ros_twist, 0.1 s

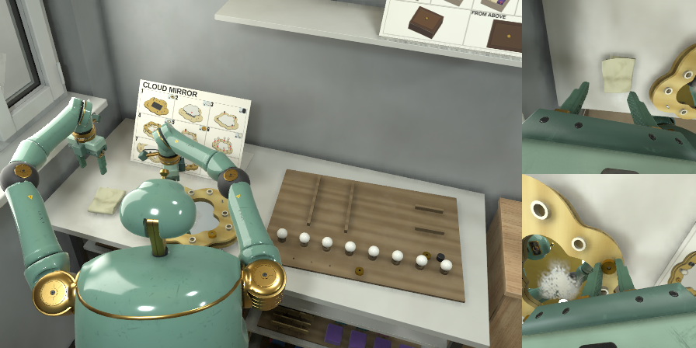R 664 21 50, 0 -1 -100, 99 12 0, 24. L 675 269 141, 0 -1 -100, -46 -89 0, 70. Base. Camera -585 -162 1163, 76 -7 -65, -7 -100 2

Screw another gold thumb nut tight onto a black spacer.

right_twist: {linear: {x: 0.000, y: 0.000, z: 0.000}, angular: {x: 0.00, y: 0.00, z: -0.52}}
right_gripper: {position: 0.000}
left_twist: {linear: {x: 0.000, y: 0.000, z: 0.000}, angular: {x: 0.00, y: 0.00, z: 0.00}}
left_gripper: {position: 0.070}
cmd_vel: {linear: {x: 0.000, y: 0.000}, angular: {z: 0.00}}
